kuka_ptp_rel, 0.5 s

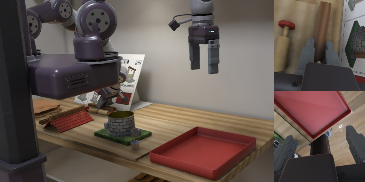R joints 36 14 13 122 0 31 -6, 312 -371 294, 0 0 -100, -49 -87 0, 94. L joints 1 75 33 40 -61 50 137, 530 344 35, 1 67 -74, 100 -2 0, 21. Torso joints 830. Base. Camera -570 -891 460, 72 65 -22, 66 -75 -7

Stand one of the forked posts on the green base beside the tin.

R: PTP_REL {A1 -0.03, A2 0.00, A3 -0.01, A4 -0.01, A5 -0.02, A6 0.03, A7 0.05}
L: PTP_REL {A1 0.61, A2 -20.79, A3 5.19, A4 18.52, A5 15.27, A6 -1.75, A7 -11.47}
L: GRIP(0.0)
